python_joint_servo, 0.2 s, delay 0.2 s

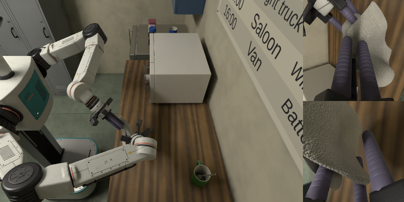R joints 108 46 64 76 119 99 31, 637 -188 1008, -28 63 -72, 71 65 29, 46. L joints 111 13 84 110 -96 -84 52, 586 -174 1088, 69 -30 -65, -72 -29 -63, 13. Torso joints 704. Camera 725 -676 1842, 1 66 -75, 100 -1 0
right.servo_j([1.892, 0.794, 1.123, 1.328, 2.084, 1.721, 0.537])
right.gripper.move(0.046)
left.servo_j([1.939, 0.221, 1.471, 1.919, -1.681, -1.466, 0.900])
left.gripper.move(0.013)
torso.move(0.704)

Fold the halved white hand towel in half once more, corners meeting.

right.servo_j([1.882, 0.797, 1.125, 1.345, 2.090, 1.694, 0.553])
left.servo_j([1.938, 0.221, 1.471, 1.919, -1.682, -1.465, 0.902])
left.gripper.move(0.008)
